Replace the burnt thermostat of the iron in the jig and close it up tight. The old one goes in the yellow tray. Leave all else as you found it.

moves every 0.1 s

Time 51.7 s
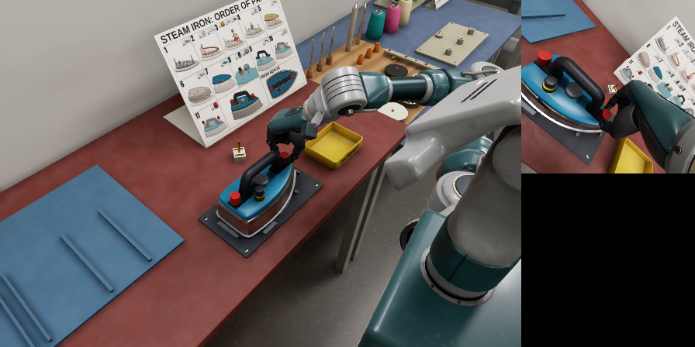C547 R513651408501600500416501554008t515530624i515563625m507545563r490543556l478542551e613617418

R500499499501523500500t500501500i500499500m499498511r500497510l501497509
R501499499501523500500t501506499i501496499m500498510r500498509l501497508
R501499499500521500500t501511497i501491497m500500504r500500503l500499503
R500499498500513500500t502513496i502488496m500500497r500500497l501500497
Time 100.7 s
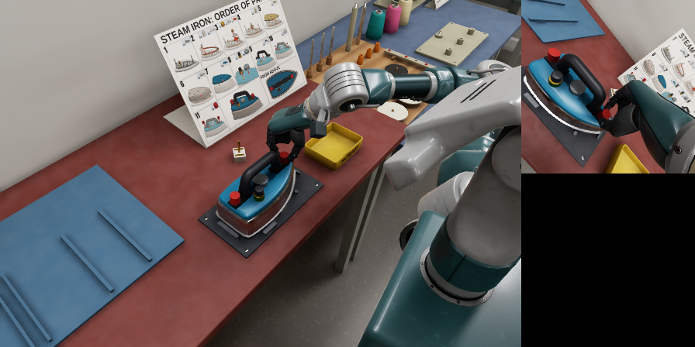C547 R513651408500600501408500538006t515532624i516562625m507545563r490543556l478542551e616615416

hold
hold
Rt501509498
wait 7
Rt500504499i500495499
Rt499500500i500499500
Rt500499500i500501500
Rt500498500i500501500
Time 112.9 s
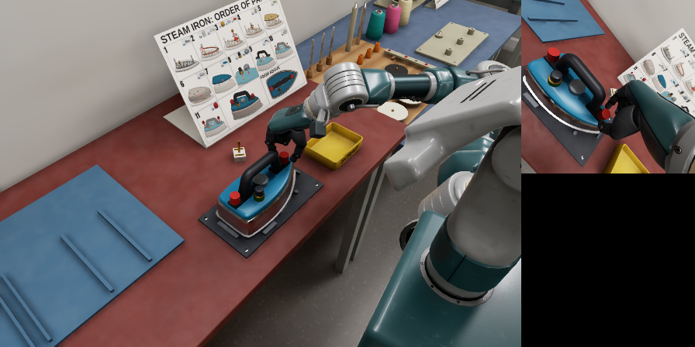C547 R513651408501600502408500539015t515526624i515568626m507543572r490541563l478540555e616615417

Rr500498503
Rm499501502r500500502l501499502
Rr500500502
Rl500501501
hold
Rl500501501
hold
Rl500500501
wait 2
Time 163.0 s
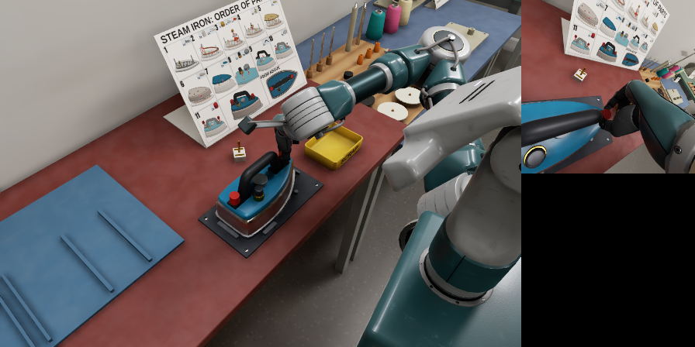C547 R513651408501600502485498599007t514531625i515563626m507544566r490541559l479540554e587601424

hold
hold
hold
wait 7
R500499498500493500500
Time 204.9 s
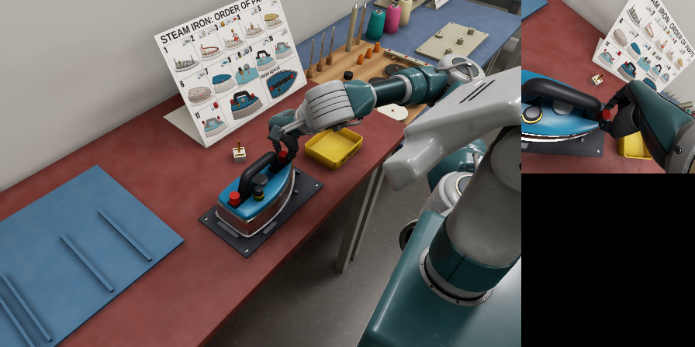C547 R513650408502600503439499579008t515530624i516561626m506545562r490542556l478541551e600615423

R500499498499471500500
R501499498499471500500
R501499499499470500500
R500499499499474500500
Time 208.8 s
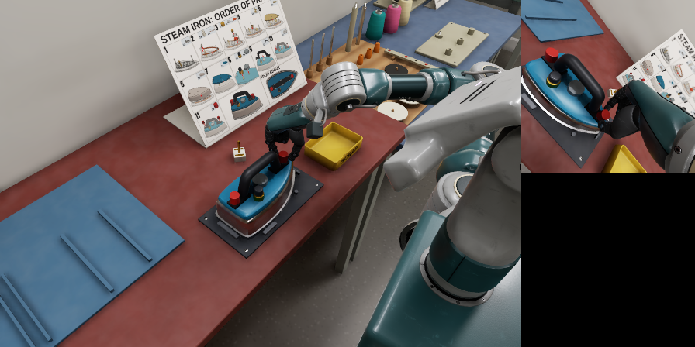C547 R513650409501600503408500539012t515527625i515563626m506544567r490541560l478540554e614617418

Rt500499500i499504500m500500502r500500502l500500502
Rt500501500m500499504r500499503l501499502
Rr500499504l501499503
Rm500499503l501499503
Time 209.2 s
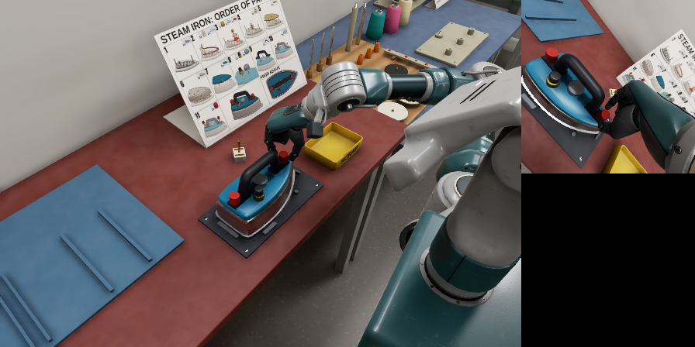C547 R513650409501600503408500539013t515527625i515567626m507543571r490540564l479539557e614617418

Ri501499499m500500502r500500502l500500503
Rm500500502r500500502
Rm500500502
Rm500501502
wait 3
R501501498499500501500
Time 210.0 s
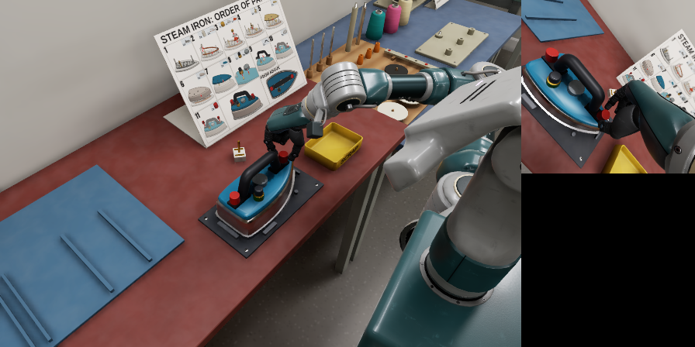C547 R513650408501600503408500539013t515527625i516566625m507544574r490540566l479539559e614617418

R501501498497500502500
hold
hold
hold
hold
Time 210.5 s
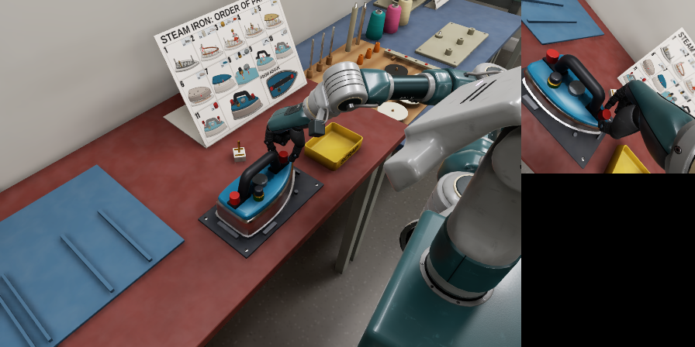C547 R513651408500600500408500539013t515527625i516566625m507544574r490540566l479539559e615617417

Rt500504499i500499500
Rt500506499i500497500
hold
Rt500499500i500496500
Ri500498500
Rt500504499i500497499m500500499
Rt500508498i500494498m500500497r500500497l500500498
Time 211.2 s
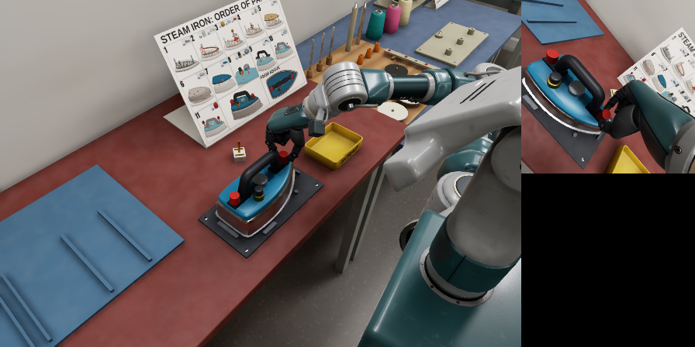C547 R513651408500600500408500539009t515529624i516562625m507544574r490540566l479539559e615617417

Rt500505499i500497499l501500497
Rt500505499m500500497r500500497
Rt500504499m500500497r500501497l500501498
Rm500500497
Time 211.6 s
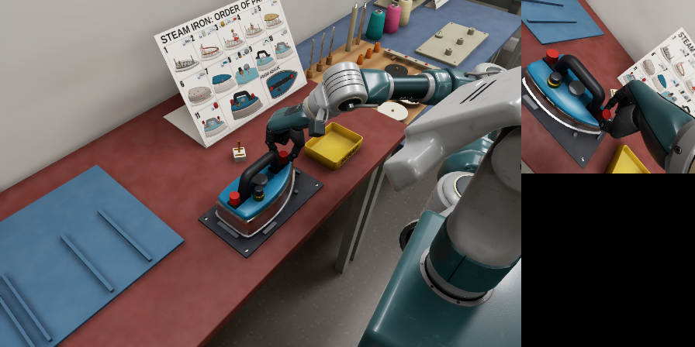C547 R513651408500600500408500539008t515530624i515562625m507544570r490540562l479539556e615617417

Rl500501499
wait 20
Rt500502500i500499500
Rt500501500i500499500
Rt500499500i500501500
Rt500498500i500502500
Rt500498500i500503500
Rt500497500i500503500
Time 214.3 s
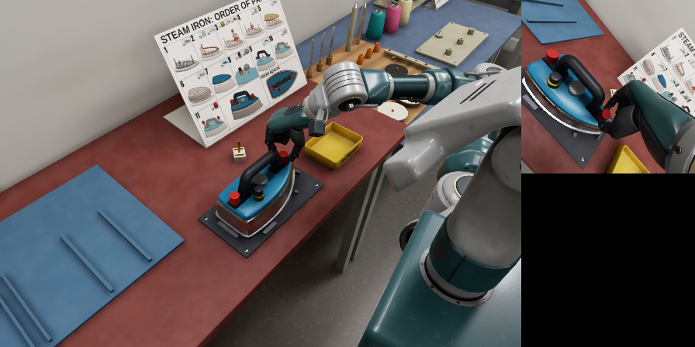C547 R513651408500600500408500539012t515528624i515565625m507544568r490541561l479540555e615617417

Ri500503500m500500502r500500502l500500502
Ri500503500r500499503
Rt500499500r500499503
Rm499500502r500500502l500500502
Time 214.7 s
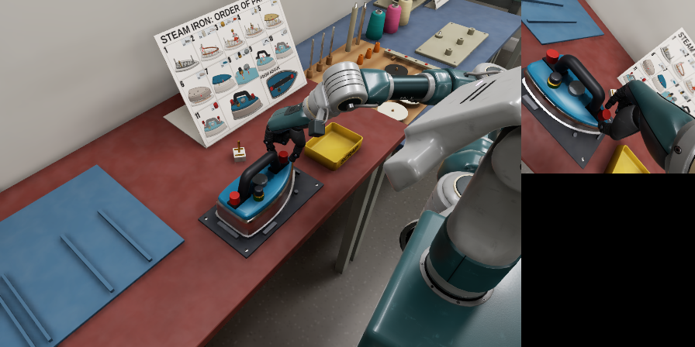C547 R513651408500600500408500539016t515525624i515568625m507544570r490540564l479540557e615617417

Rr500500502
Rm500500502
Rm500500502l500499501
Rm500500502
hold
Rm500500501
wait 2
R500500498500507500500
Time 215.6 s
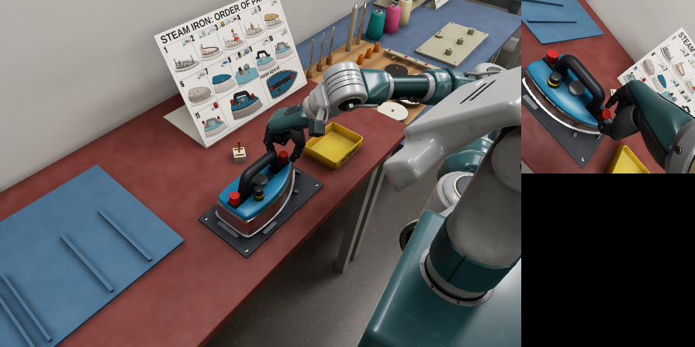C547 R513651408500600500408500539016t515525624i515569625m506544574r490540566l478539559e615617417

R500500498500519500500
R500499498500528500500
R500499499500530500500
R500499499500529500500
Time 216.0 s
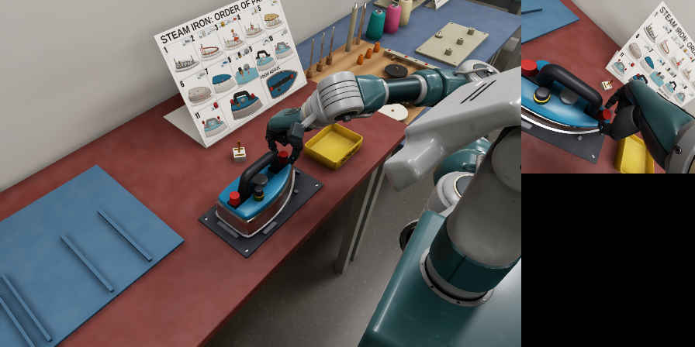C547 R513651408499600500428500569016t515525624i515569625m506544574r490540566l478539559e608616420

R500499499500528500500
R500499499501527500500
R500500498500529499500
R500500498500530499500
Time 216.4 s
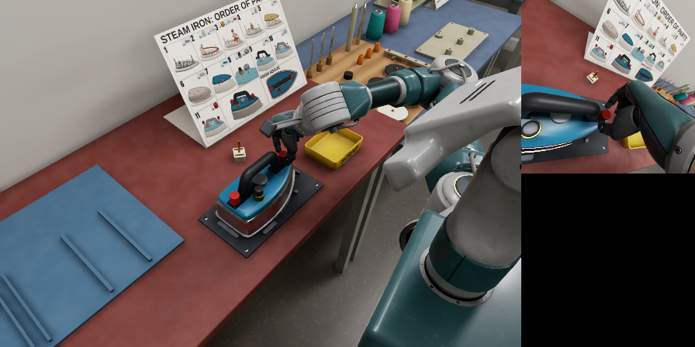C547 R513651408499600500463500593016t515525624i515569625m506544574r490540566l478539559e594616424

R500500498500529499500
R500499499500522500500
R500499499500514500500
R501499499500511500500
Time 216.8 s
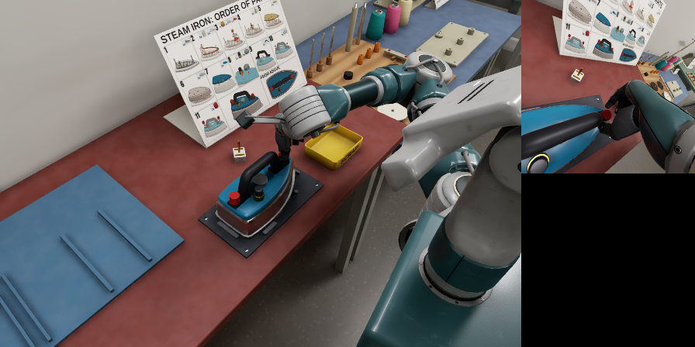C547 R513651408499600500495500600016t515525624i515569625m506544574r490540566l478539559e584614426

R501500498500511499500
R500500498500510499500
R499499499500510500500
R500499499500511500500
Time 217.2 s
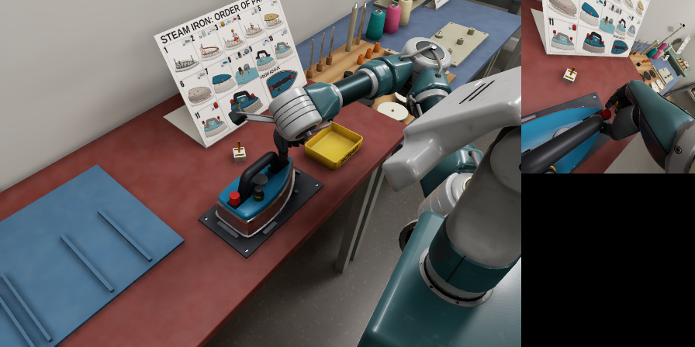C547 R513651408499600500511500599016t514525624i515569625m506544574r490540566l478539559e581607425

R500499499500511500500
R499499498500513500500
R499500498500519500500t503500500
R499500499500523500500t505501500
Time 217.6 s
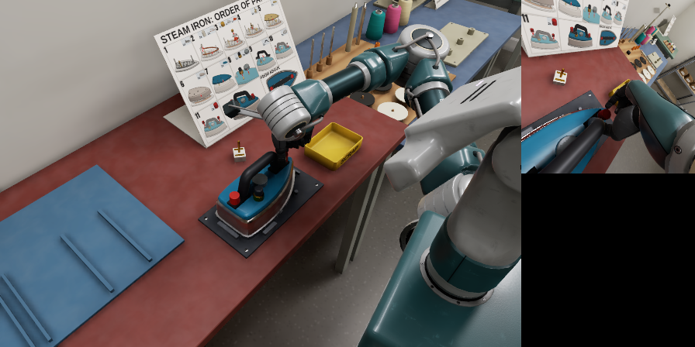C547 R513651408499600500532500595017t511525624i515569625m506544574r490540566l478539559e576599424

R500500499500499500500
R499500499t509501501
Rt509500501
hold
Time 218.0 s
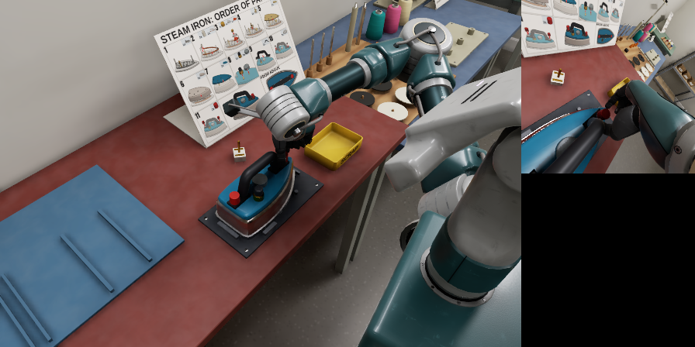C547 R514651408499600500531500595017t513525625i515569625m506544574r490540566l478539559e577597423

Rt507501500
Re500511503
R498500499500494500500t508500500e505507502
R498500500500486500500e513496498
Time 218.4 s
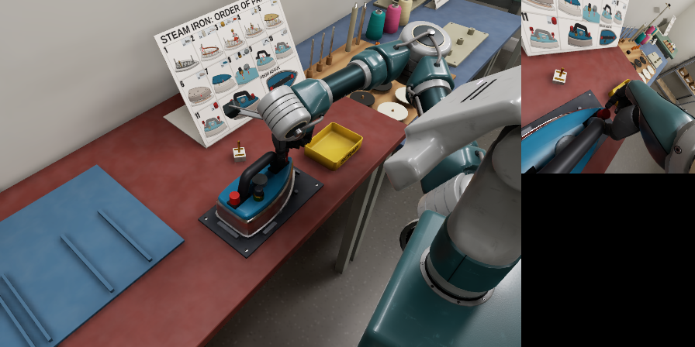C547 R513651408500600500525500597016t514525624i515569625m506544574r490540566l478539559e577598424

R499499499501482500500t508500500e519490497
R499499499501481500500
R499499498500480501500
R499500498500481501500
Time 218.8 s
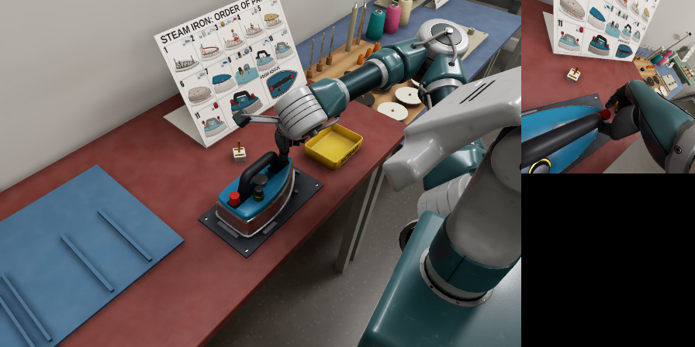C547 R513651408499600500497500600016t518526624i515569625m506544574r490540566l478539559e585597423

R500499498500487500500
R500499498500494500500t502499500
Rt500499500
Rt499499500
Rt498500500
Rt497504500i500496500
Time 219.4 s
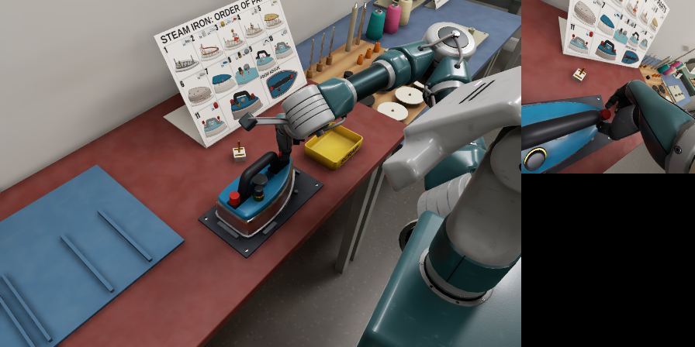C547 R513651408500600500488500599016t518525624i515569625m506544574r490540566l478539559e589599423

Rt497504500
Rt498504500i500496500
Rt499504500i500495500
hold
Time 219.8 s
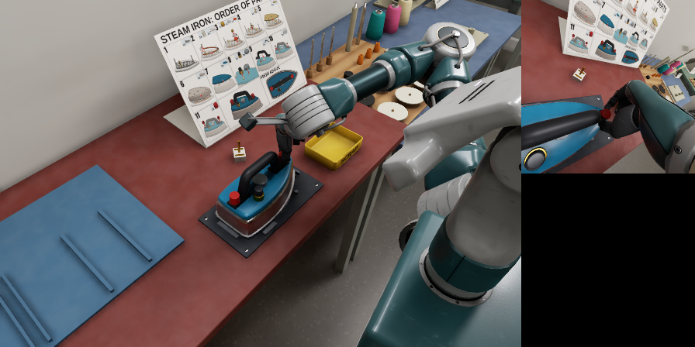C547 R513651408500600500488500599009t516530624i515564625m506544574r490540566l479539559e589599423

Rt499504500i500495500
Rt500502499i501497499
Rt500506498i501493498m500500497r500501498l500500498
Rt500507498i501492497r500500497l501500497
Rt500508498i501491497m500500497r500500497
Rm500500497r500500497l501501498
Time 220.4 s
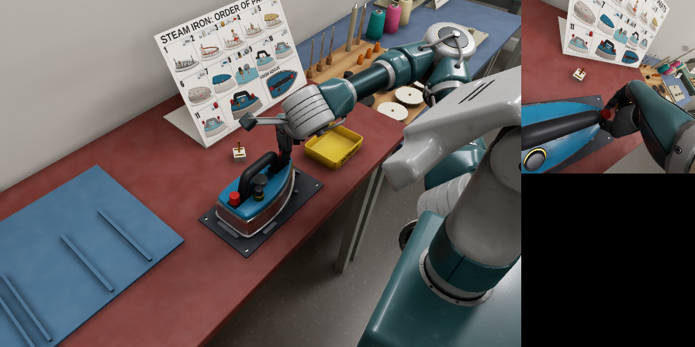C547 R513651408500600500488500599006t515531624i515561625m506544571r490540563l479539556e589599423

Rm500500497r500500497l500500498
Rm500500497r500500497l500500498
hold
Rm500500497r500501497l500501498
hold
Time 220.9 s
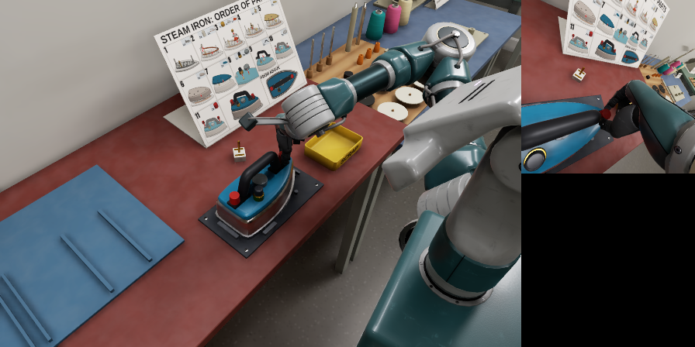C547 R513651408500600500488500599006t515531624i515561625m506544567r490541559l479540554e589599423

Rm500500497r500501498l500501498
hold
Rm500501498r500501499l500501499
hold
hold
Rm500500499r499501499l500500499
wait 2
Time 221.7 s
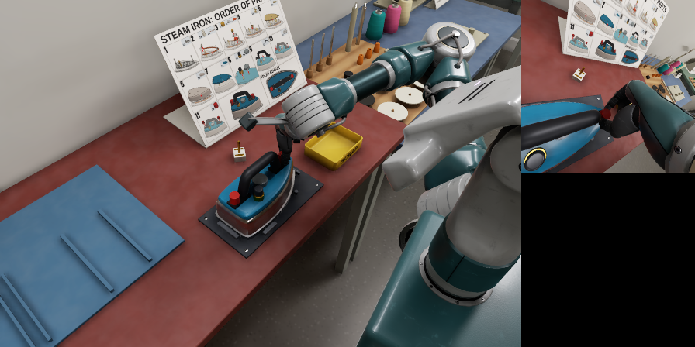C547 R513651408500600500488500599007t515531624i515561625m507545563r489543556l478542551e589599423

hold
R500499498500498500500
R500499498500492500500
R500499499501487500500
R500499499501485500500
